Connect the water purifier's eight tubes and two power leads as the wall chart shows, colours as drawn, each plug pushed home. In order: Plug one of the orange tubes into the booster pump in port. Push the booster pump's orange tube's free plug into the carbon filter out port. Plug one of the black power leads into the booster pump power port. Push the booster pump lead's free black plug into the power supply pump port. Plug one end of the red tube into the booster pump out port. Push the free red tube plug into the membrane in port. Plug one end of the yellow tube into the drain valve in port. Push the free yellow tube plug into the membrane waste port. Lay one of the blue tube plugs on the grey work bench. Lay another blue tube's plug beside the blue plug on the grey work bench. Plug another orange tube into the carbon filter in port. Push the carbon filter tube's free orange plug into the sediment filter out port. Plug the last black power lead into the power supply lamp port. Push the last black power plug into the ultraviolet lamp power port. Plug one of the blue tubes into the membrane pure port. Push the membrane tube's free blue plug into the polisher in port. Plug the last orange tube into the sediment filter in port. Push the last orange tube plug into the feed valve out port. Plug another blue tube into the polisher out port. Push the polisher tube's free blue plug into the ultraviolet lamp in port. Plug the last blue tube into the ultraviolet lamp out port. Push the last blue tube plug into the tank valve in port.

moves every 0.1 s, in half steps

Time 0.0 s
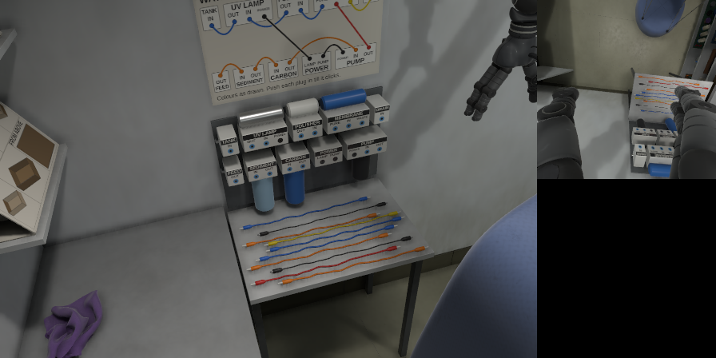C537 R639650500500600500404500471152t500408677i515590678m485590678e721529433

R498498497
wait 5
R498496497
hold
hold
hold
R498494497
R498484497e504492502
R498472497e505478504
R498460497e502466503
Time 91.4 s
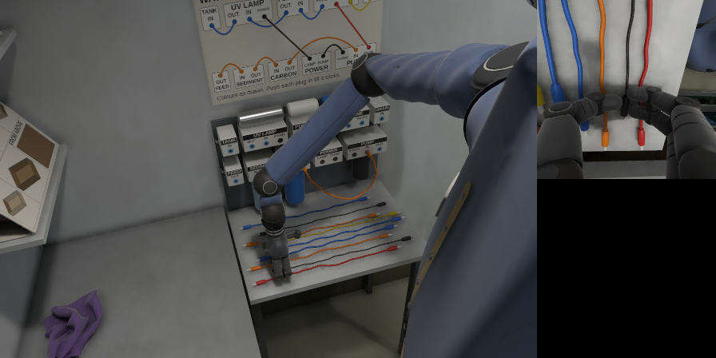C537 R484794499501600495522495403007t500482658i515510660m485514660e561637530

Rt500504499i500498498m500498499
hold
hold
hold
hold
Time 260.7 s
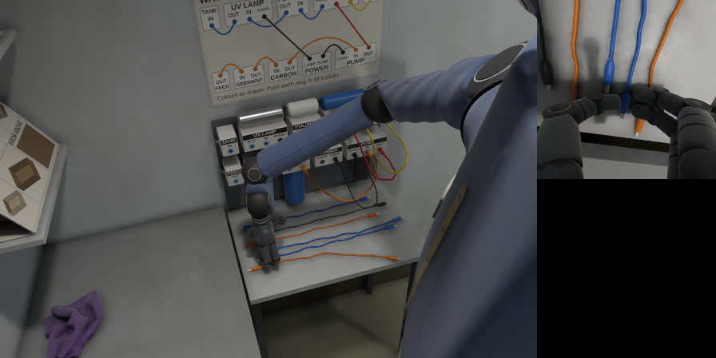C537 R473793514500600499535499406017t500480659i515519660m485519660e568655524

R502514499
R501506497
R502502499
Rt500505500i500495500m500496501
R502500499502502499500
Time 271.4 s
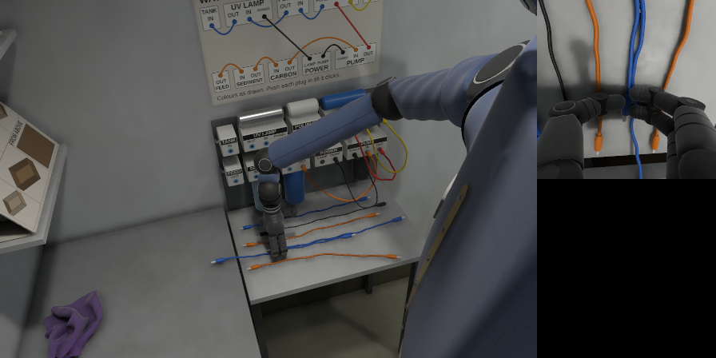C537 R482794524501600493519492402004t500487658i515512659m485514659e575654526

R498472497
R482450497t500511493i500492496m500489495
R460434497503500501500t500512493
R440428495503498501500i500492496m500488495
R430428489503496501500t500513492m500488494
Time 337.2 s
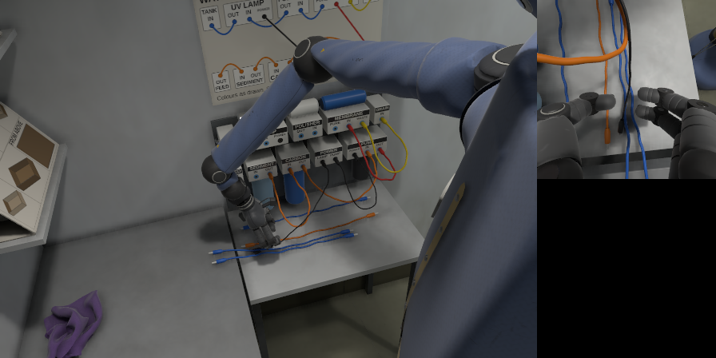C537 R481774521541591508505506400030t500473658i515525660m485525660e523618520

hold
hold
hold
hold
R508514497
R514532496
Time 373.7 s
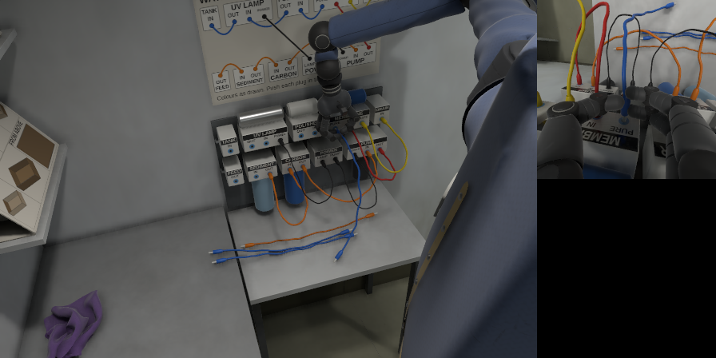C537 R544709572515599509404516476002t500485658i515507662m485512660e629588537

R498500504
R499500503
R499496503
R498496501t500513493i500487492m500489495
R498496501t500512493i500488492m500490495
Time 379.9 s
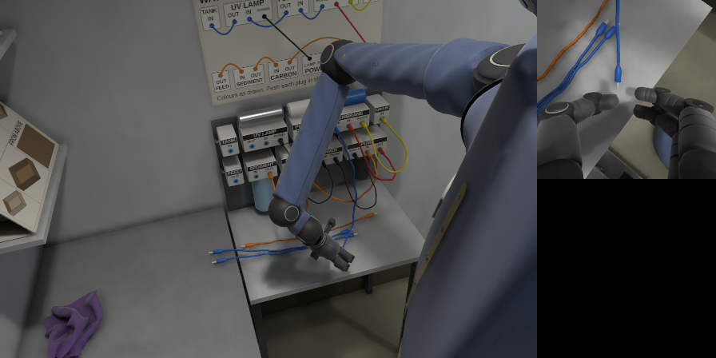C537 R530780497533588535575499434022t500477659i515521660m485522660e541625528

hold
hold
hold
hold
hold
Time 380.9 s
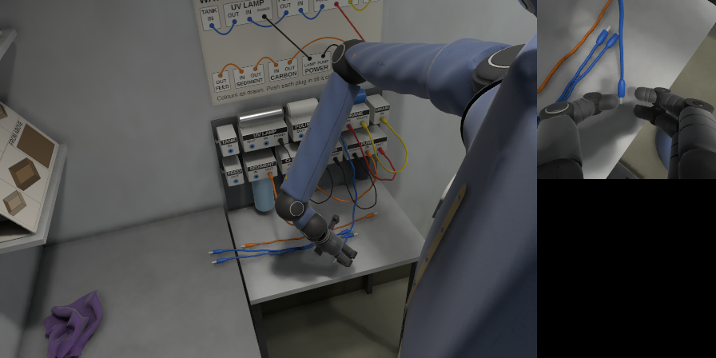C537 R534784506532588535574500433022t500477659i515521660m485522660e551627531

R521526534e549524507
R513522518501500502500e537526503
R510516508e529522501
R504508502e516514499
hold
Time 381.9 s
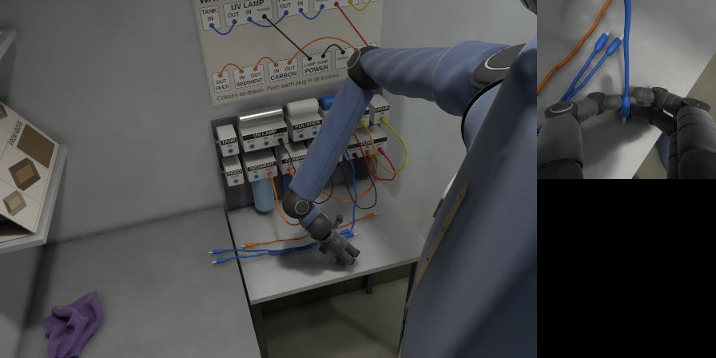C537 R537790511532588535574500433012t500482659i515517660m485517660e559632531

Rt500503500i500495500m500495500
Rt500498499i500495500m500500499
Rt500498499i500495500m500501499
Ri500495499
Ri500495500
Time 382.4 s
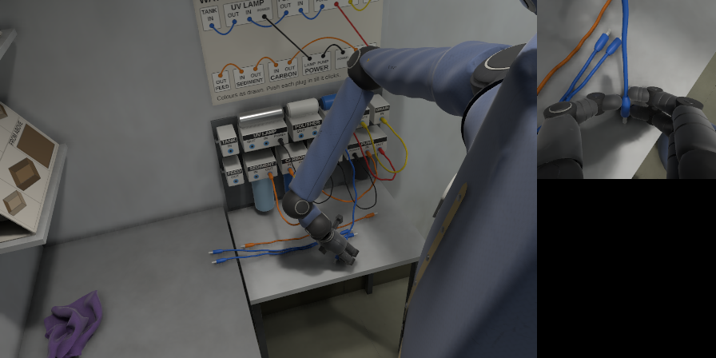C537 R537790511532588536574500433009t500482659i515511660m485516660e559632531

Ri500495500
Ri500495500
Ri500494499
Rt500504498i500498498m500498499
Rt500509496i500495496m500494497
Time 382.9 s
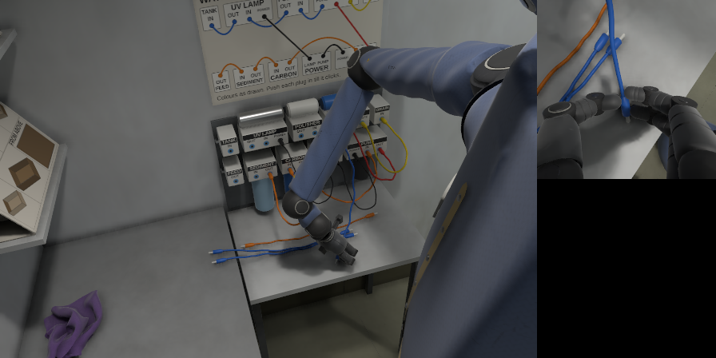C537 R537790511532588535574500433008t500481659i515506661m485517660e559632531

Rt500513494i500492494m500491496
Rm500491496
hold
Rt500510494i500491494m500491496
R500496496t500511494i500490494
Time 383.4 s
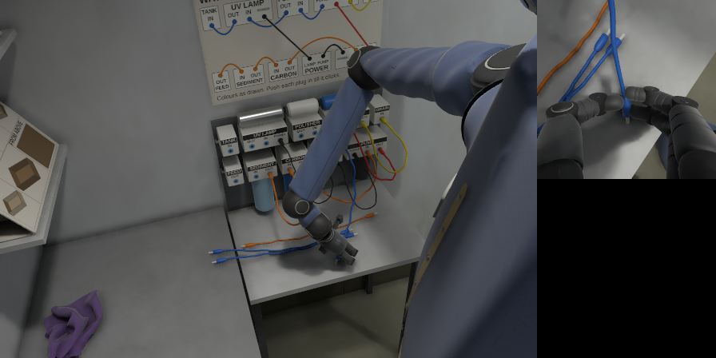C537 R537790511532588535574500433003t500485658i515506660m485515659e560632532

Rm500490496
hold
Rt500511494i500489494
Rt500512493m500489495
Ri500488493
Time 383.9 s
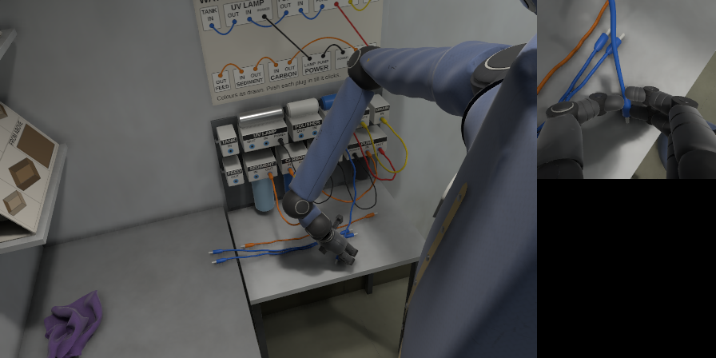C537 R537790511532588535574500433003t500485657i515506661m485515659e559632532

hold
R498492497t500510495i500490494m500491496
R496474493502504499500t500508496i500492495m500493497
R495452492500508504500t500506498i500494496m500495498
R496432490494514518500t500503499i500495497m500496499
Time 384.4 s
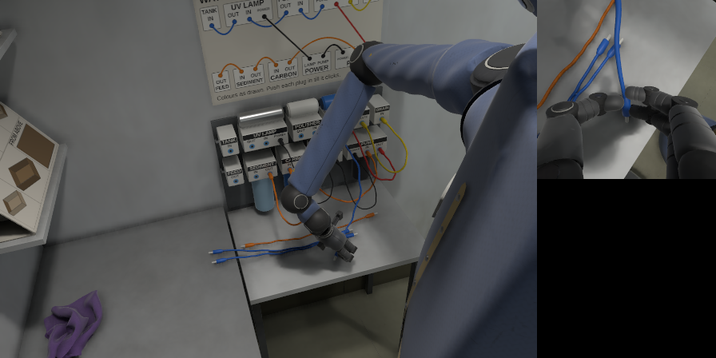C537 R536783510530589534571502430003t500485658i515507661m485515660e561629533

R498422489489522528500i500496497m500497499
R502424492485524533500e627422534
R502430492481526533500e635426524
R500432496481528533500e648436514
R495420508481534530500t500505498i500493496m500495498
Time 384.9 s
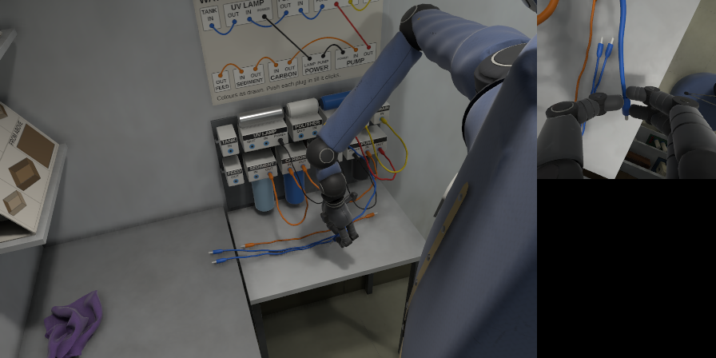C537 R536764508508598515549509414004t500485658i515508662m485515660e595611540

R491408520483542529500
R489396535488558522500t500506497m500495497
R486390549494572513500i500492495m500494497
R481392564498580508500t500507497
R481398571499582506500i500491495
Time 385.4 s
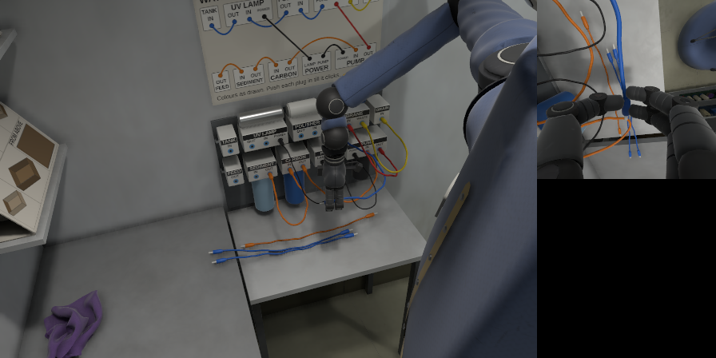C537 R531736521498600508488508401003t500485658i515508662m485515661e623599538

R483400574499584506500t500507497m500493497
R485402578500584504500t500508496m500493496
R487410581500584504500i500490494m500492496
R488416587499586506500t500509496
R493430587498582504500i500489494
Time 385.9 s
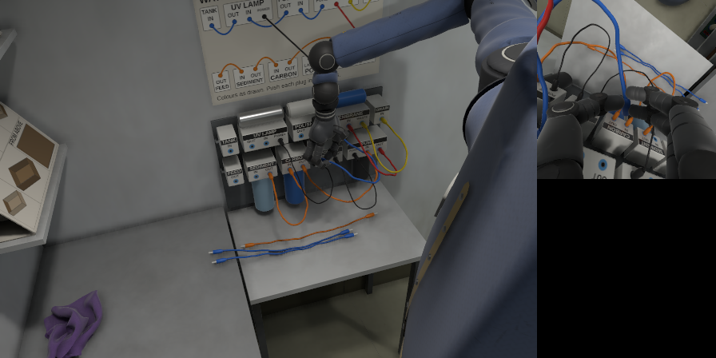C537 R528713544498600507420503439002t500486658i515507662m485514661e631594536

R496446585499574503500t500510495m500491495
R496466578501558502500i500489493
R496482569501538502500t500511494i500488493m500490495
R493492554503520501500
R494498536503508501500m500489494
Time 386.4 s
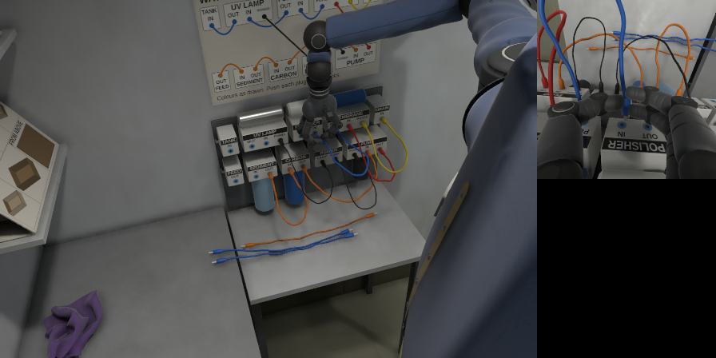C537 R526707563499600507403501475002t500486658i515507662m485514661e629593537

R497498521t500512493i500487492
Rt500513493m500489494
hold
Rt500513492i500486491m500488493
Rt500514492
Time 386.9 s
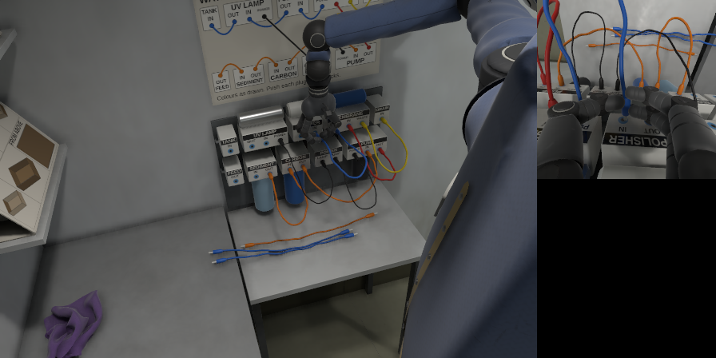C537 R526707565499600508403501475002t500486658i515507662m485514661e628593537

Ri500485491m500487493
hold
hold
hold
hold
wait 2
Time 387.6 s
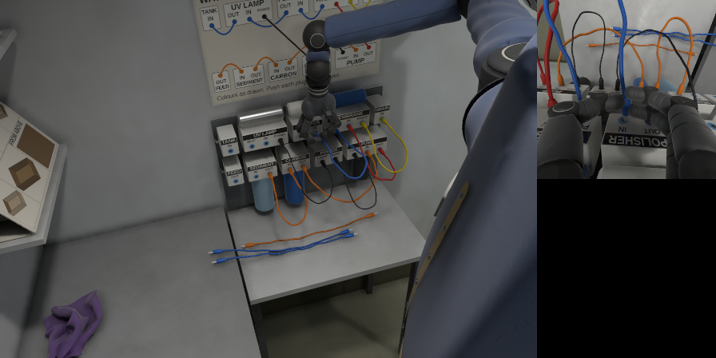C537 R526707565499600508403501475001t500486658i515506662m485514661e628593537

hold
hold
hold
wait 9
R502498496
R503500498503502501500t500515491m500487493
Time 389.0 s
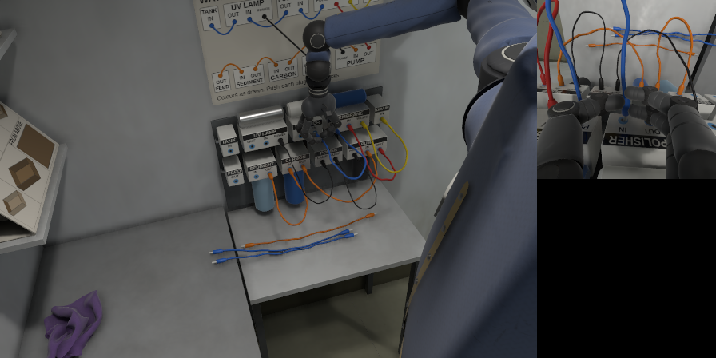C537 R526707565499600508403501476001t500486658i515506662m485514661e628593537

R503502501504506502500
R503502501505506504500
R500500500507506503500
R500498500
R498500501501500502500
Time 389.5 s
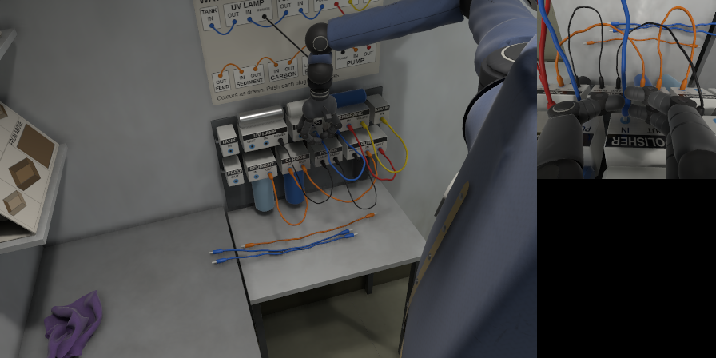C537 R526709567497599512402500480001t500486659i515506662m485514661e630593537

R499502503
R499502503
R499500503
hold
R498496501
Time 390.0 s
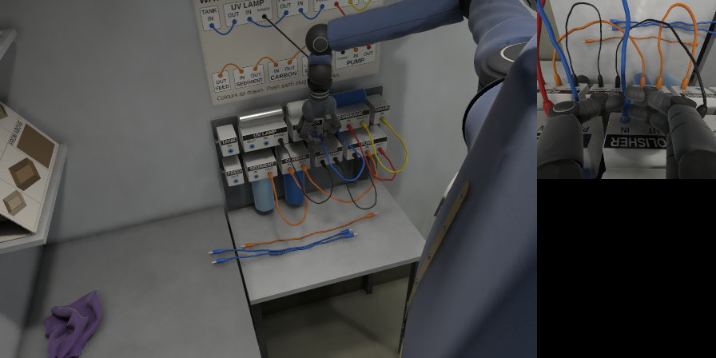C537 R525710568497599512402499480001t500486659i515506662m485513661e630594537

R499496503
R499496506
R498496508
R496496509
R496496509
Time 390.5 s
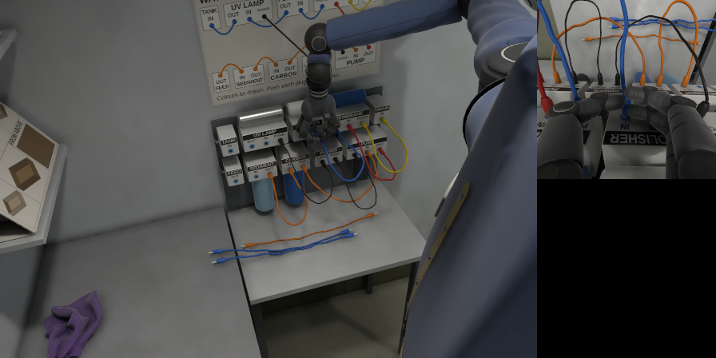C537 R525710570497599512402500480001t500486659i515506662m485513661e629594537

R497496511
R497498514
R497498514
R496498512
R501498497
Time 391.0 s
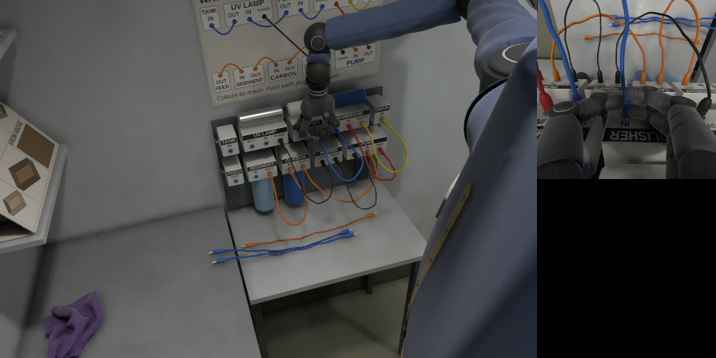C537 R525710571497599512402500480001t500486659i515505661m485513661e628594537

hold
hold
R499496498
hold
hold
R501496497
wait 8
Rt500514491i500487491m500488493
Rt500507495i500497495m500494496
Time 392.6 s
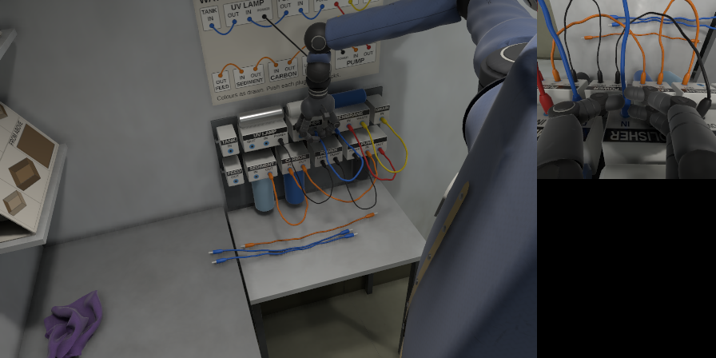C537 R525710571497599512402499480001t500486659i515505661m485513661e628594537

Rt500497499i500509498m500502498
Rt500493501i500511499m500506500
Rt500493501i500511499m500506500
R502496496t500494501i500508500
Rt500498500i500504500
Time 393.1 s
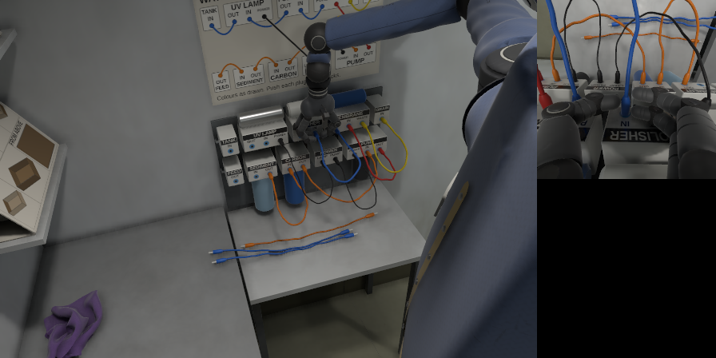C537 R525710571497599512402499480017t500479659i515518660m485519660e628594537

Rt500500499i500501500
R500486493t500501500
R500468486t500501500
R497462464500496500500
R485472431501490497500
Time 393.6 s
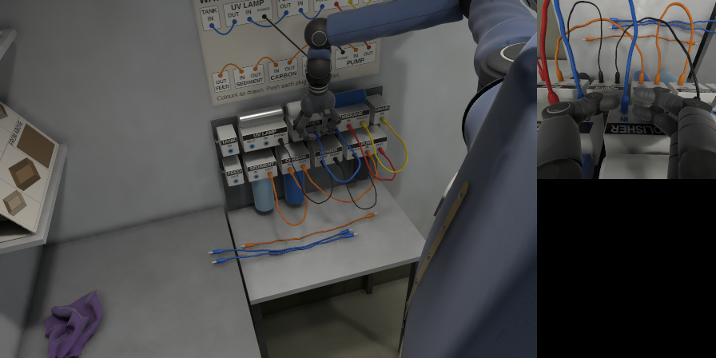C537 R524705568497599512402499479018t500479659i515520660m485519660e630593537

R471490405500482496500
R464504388497472495500
R458516383497466495500
R455528382497462495500e442508513
R451540391497458495500e430510513
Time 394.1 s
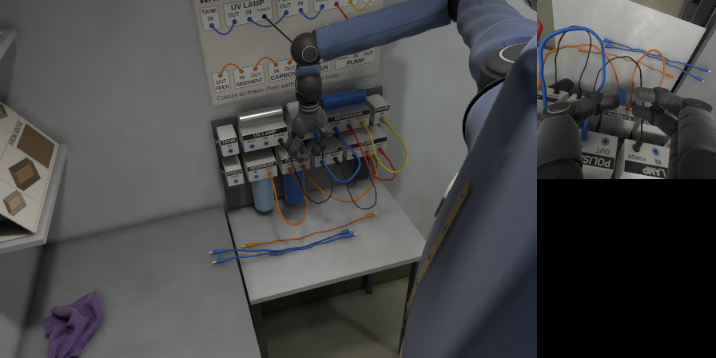C537 R514708539498599511412503453018t500479659i515520660m485519660e619595539

R446554402495456496500
R445570412495454496500
R444576424497452495500
R441582428495450496500
R438586428495450496500e405538498
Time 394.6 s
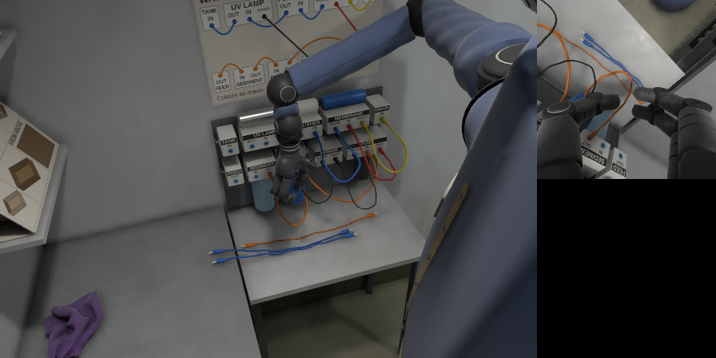C537 R498727516499600506441505419018t500479659i515520660m485519660e594603541

R437586436496450498500e404536494
R428588453497450499500
R425588481497452499500
R422586511496456500500
R419578541496458500500
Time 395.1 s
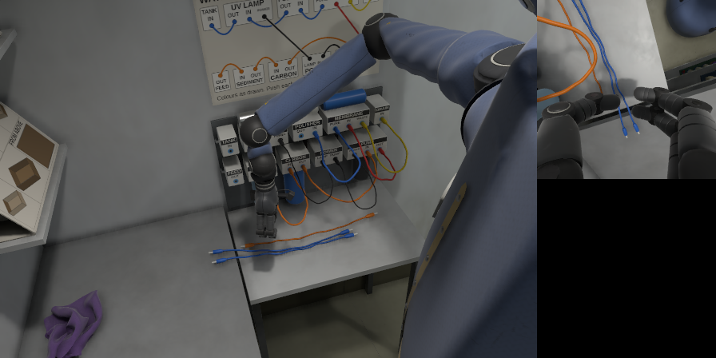C537 R480750507501600503479503402018t500479659i515520660m485519660e567615538

R421568563498460501500e425528478
R428556573498466501500e430520478
R431548574499472503500
R440544563499480503500
R457544548501486502500
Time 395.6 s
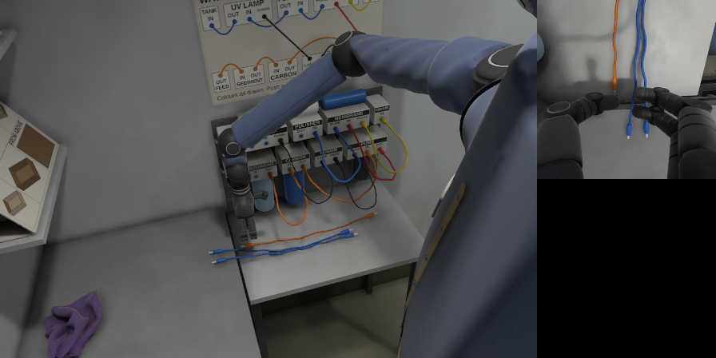C537 R458770525501600499514499401018t500479659i515520660m485519660e547622531

R475540532
R487532517502498503500
R497524507
hold
R500498500
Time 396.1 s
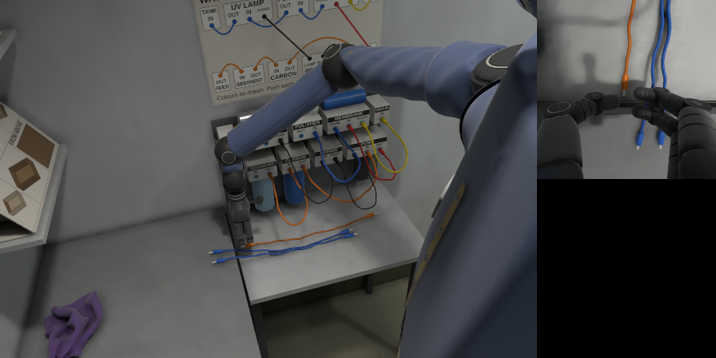C537 R454779530500600499517499402018t500479659i515520660m485519660e542627527

hold
hold
hold
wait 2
R506506499
R515526502497502499500
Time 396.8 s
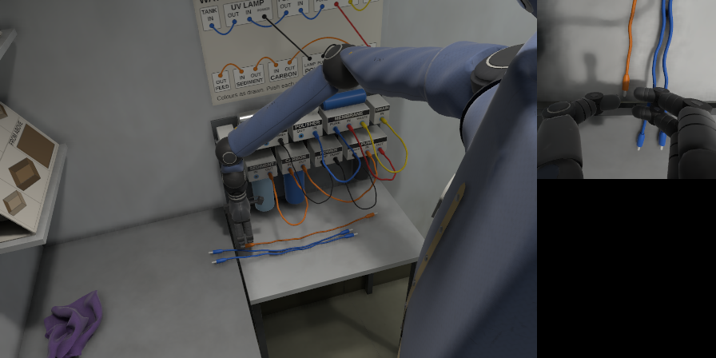C537 R454779530500600500517500401018t500479659i515520660m485519660e542627527

R524544504494504499500
R525552503494504499500
R520548502496504500500
R513538499
R505524497
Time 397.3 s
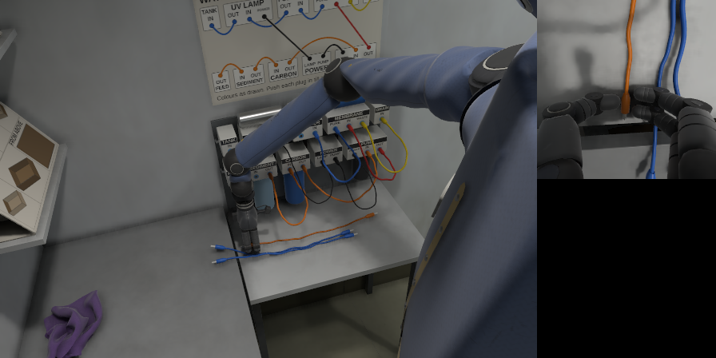C537 R460792531501600495514495401018t500479659i515520660m485519660e542636525

R502510496
R501504497m500499500
R502502499
Rt500505500i500495500m500495500
R502502496m500495500
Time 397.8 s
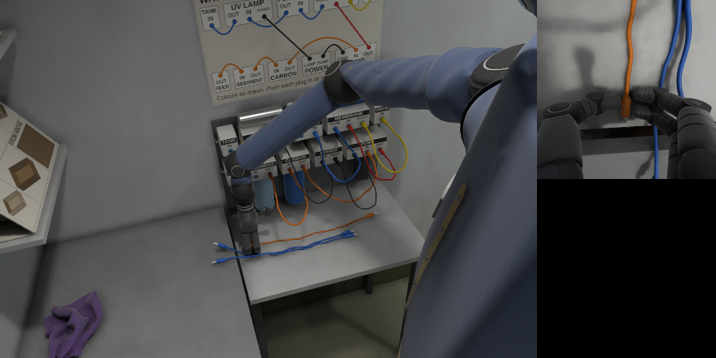C537 R460794531500600495514495401015t500480658i515519660m485518660e542637524

Ri500495500m500495500
Rt500498501i500495500m500499500
Ri500495500
Ri500495500
Ri500495500
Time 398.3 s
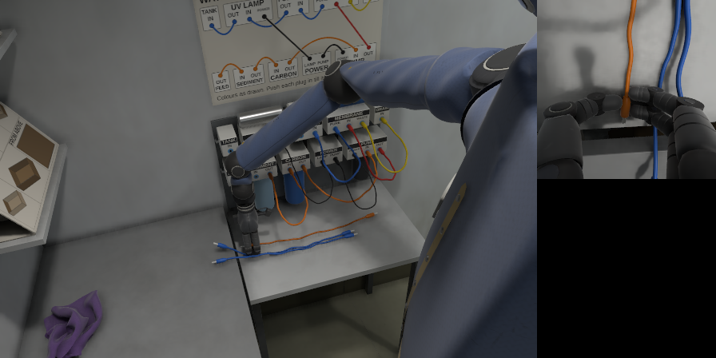C537 R460795531500600495514495401009t500482658i515512660m485515660e542637524

R502502499i500495500
Ri500495500
Ri500495500
Ri500495500
Ri500498500
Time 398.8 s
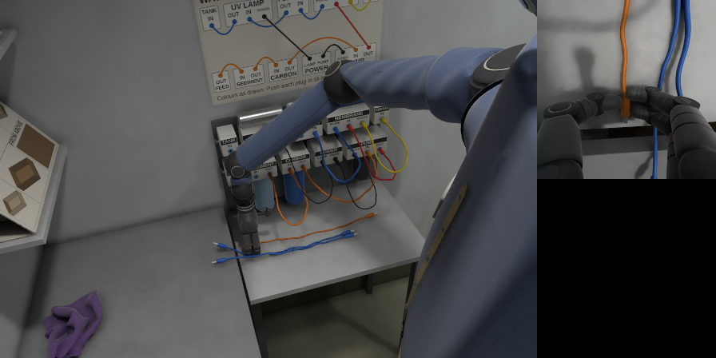C537 R460795531501600495514495401008t500482658i515508661m485516660e542637524

Rt500503499i500497498m500497498
hold
Rm500497499
Rt500503500
hold
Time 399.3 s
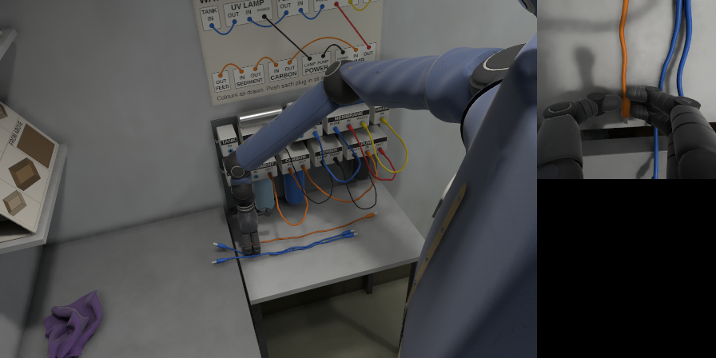C537 R460795531501600495514495401007t500482657i515508660m485515660e542637524

hold
R502498496
R502496496
hold
R501492497
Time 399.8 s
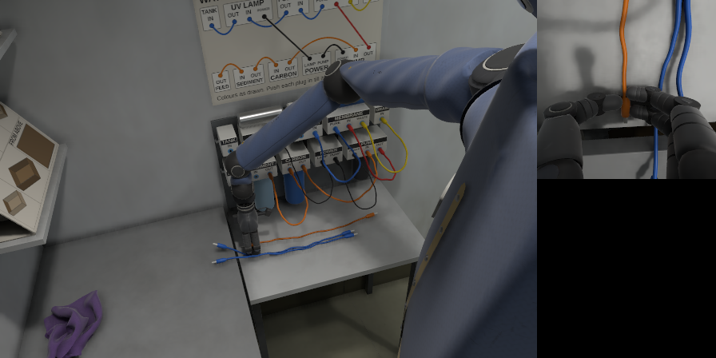C537 R460794531501600495514495401007t500482658i515509660m485515660e542637524

R501490497
R502486499t500503499m500497499
R502482499
R502484499
hold
